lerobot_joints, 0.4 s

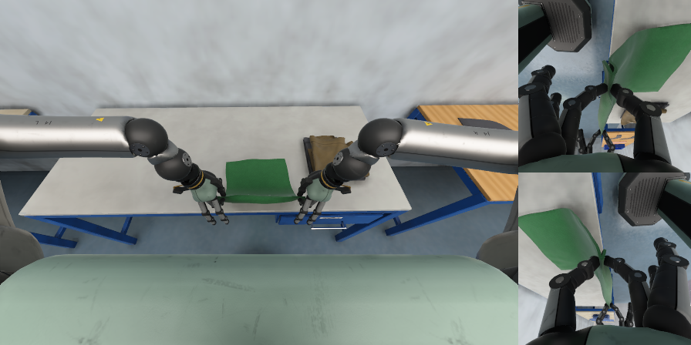R joints 82 56 -94 138 -69 -10 -11, 360 -144 1017, 5 29 -96, -100 1 -5, 1, tips 0 -16 145, 23 77 146, 0 3 146, -23 78 145. L joints 92 52 -105 138 -63 -10 -9, 358 127 1018, 5 -29 -96, 100 -1 5, 2, tips 0 17 144, 23 -77 145, 0 -2 146, -23 -77 145. Torso joints 853. Base. Head 0 58. Camera 123 0 1564, 53 0 -85, 0 -100 0
{"right_j1.pos": 82.4, "right_j2.pos": 56.4, "right_j3.pos": -93.5, "right_j4.pos": 138.2, "right_j5.pos": -69.3, "right_j6.pos": -10.3, "right_j7.pos": -11.3, "right_grip.pos": 1, "right_thumb_x.pos": 0.0, "right_thumb_y.pos": -15.5, "right_thumb_z.pos": 144.5, "right_index_x.pos": 23.0, "right_index_y.pos": 77.3, "right_index_z.pos": 145.6, "right_middle_x.pos": 0.0, "right_middle_y.pos": 3.3, "right_middle_z.pos": 146.4, "right_ring_x.pos": -23.0, "right_ring_y.pos": 78.0, "right_ring_z.pos": 145.2, "left_j1.pos": 91.8, "left_j2.pos": 52.4, "left_j3.pos": -104.8, "left_j4.pos": 138.3, "left_j5.pos": -62.8, "left_j6.pos": -10.1, "left_j7.pos": -8.7, "left_grip.pos": 1, "left_thumb_x.pos": 0.0, "left_thumb_y.pos": 17.2, "left_thumb_z.pos": 144.3, "left_index_x.pos": 23.0, "left_index_y.pos": -76.9, "left_index_z.pos": 144.9, "left_middle_x.pos": 0.0, "left_middle_y.pos": -2.0, "left_middle_z.pos": 145.9, "left_ring_x.pos": -23.0, "left_ring_y.pos": -77.1, "left_ring_z.pos": 145.2, "t1.pos": 852.5, "forward.pos": 0.0, "left.pos": 0.0, "turn_left.pos": 0.0, "pan.pos": 0.0, "tilt.pos": 58.0}

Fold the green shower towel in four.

{"right_j1.pos": 85.7, "right_j2.pos": 56.5, "right_j3.pos": -91.1, "right_j4.pos": 139.4, "right_j5.pos": -72.1, "right_j6.pos": -3.8, "right_j7.pos": -7.8, "right_grip.pos": 0, "right_thumb_x.pos": 0.0, "right_thumb_y.pos": -1.8, "right_thumb_z.pos": 139.0, "right_index_x.pos": 23.0, "right_index_y.pos": 77.2, "right_index_z.pos": 145.7, "right_middle_x.pos": 0.0, "right_middle_y.pos": -17.1, "right_middle_z.pos": 134.9, "right_ring_x.pos": -23.0, "right_ring_y.pos": 77.9, "right_ring_z.pos": 145.2, "left_j1.pos": 96.2, "left_j2.pos": 52.6, "left_j3.pos": -103.2, "left_j4.pos": 139.6, "left_j5.pos": -64.7, "left_j6.pos": -3.1, "left_j7.pos": -5.3, "left_grip.pos": 0, "left_thumb_x.pos": 0.0, "left_thumb_y.pos": 4.7, "left_thumb_z.pos": 139.9, "left_index_x.pos": 23.0, "left_index_y.pos": -77.0, "left_index_z.pos": 144.8, "left_middle_x.pos": 0.0, "left_middle_y.pos": 16.3, "left_middle_z.pos": 135.5, "left_ring_x.pos": -23.0, "left_ring_y.pos": -77.0, "left_ring_z.pos": 145.8, "t1.pos": 851.9, "forward.pos": 0.1, "left.pos": -0.1, "turn_left.pos": 0.0, "pan.pos": 0.0, "tilt.pos": 58.0}
